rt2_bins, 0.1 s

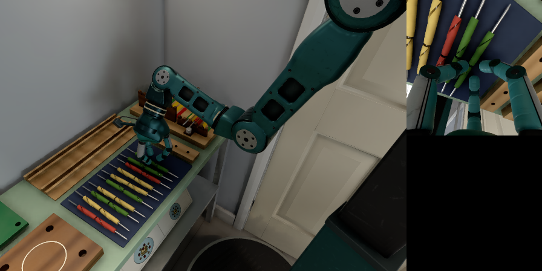R 399 181 34, -1 0 -100, 36 -93 0, 21, tips 0 -19 152, 16 9 152, -16 9 152. Base. Camera -108 453 653, 54 -50 -67, -60 -79 10

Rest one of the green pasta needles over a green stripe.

0 128 128 125 128 128 128 219 128 128 128 128 128 128 128 128 128 128 128 128
